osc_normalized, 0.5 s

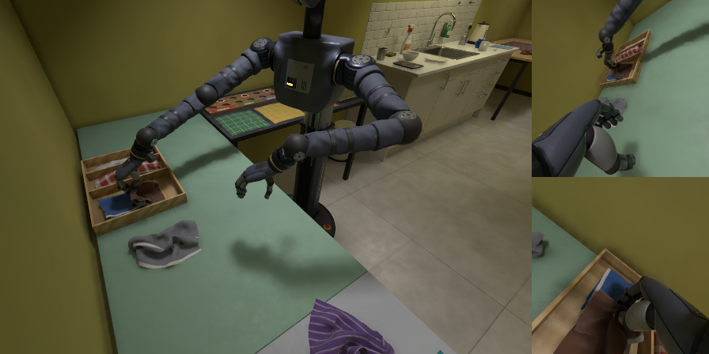R 771 -304 65, 0 0 -100, 95 -32 0, 0, tips 16 44 124, 21 58 126, 4 56 125, -13 50 121, -28 83 109. L 579 155 178, 9 -3 -100, -45 89 -6, 60, tips 15 -9 124, 21 -84 125, 4 -85 125, -12 -85 122, -27 -87 109. Base. Camera 1059 566 732, -63 -48 -61, -62 78 2

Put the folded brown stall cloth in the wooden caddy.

[0.040, -0.010, -0.067, -0.038, -0.088, 0.000, 1.00, 0.000, 0.000, 0.000, 0.000, 0.000, 0.000, 0.000, 0.000, 0.000, 0.000, 0.000, 0.000, 0.000, 0.000, 0.000, 0.000, 0.000, 0.000, 0.000, 0.000, 0.000, -0.25, 0.000, 0.000, 0.000, 0.000, 0.000, 0.000, 0.000, 0.000, 0.000, 0.000, 0.000, 0.000, 0.000, 0.000, 0.000, 0.000, 0.000, 0.000]
